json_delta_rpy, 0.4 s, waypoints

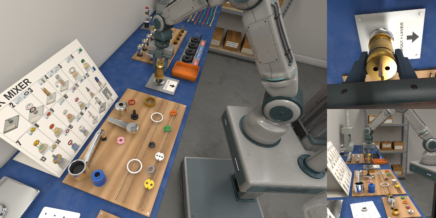R 476 -322 98, 0 0 -100, -95 30 0, 44. Camera 499 431 641, -6 -66 -75, -100 -1 9

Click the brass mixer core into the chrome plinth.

{"arm": {"position": {"x": 0.3, "y": 1.1, "z": -10.1}, "grip": 0.31}}
